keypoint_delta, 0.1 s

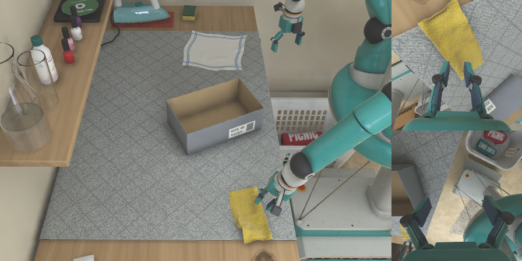R 347 923 1282, 0 100 0, 90 0 43, 96. L 218 1073 688, -31 94 11, -87 -33 37, 28. Camera 1151, 0 74 68, 100 -1 0

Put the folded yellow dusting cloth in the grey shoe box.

R500500500 L484497524516505507507500489
